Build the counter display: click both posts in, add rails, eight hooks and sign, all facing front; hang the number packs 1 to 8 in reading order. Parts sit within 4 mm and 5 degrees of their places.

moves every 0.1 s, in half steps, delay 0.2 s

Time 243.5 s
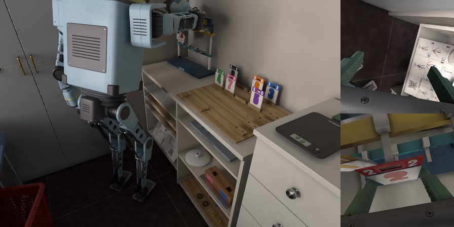C534 R522606659535591522553500415074e535568578 L370757601546580539572441537110e332637574

R514502508
R513508507
R509512504
R503508503
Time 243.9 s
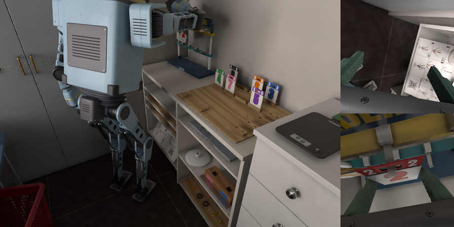C534 R525607661535591523553500415074e535568578 L370757601546580539572441537110e332637574

hold
hold
R500502500500500500514
R500502500500500500511
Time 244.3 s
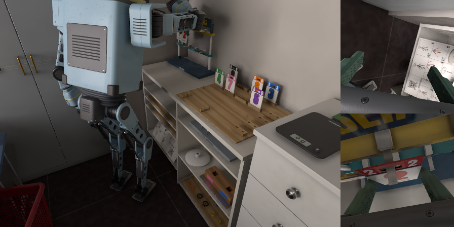C534 R526608662535591523553500415074e535569579 L371757601546580539572441537110e332637574

hold
hold
hold
hold
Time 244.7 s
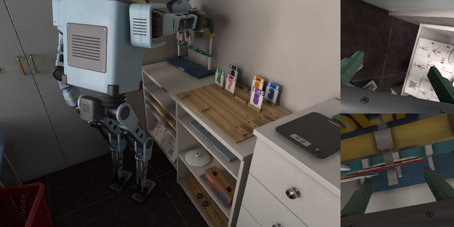C534 R526608662535591523553500415085e535569579 L371757601546580539572441537110e332637574

R501498498
R495488497
R491476496
R487468493
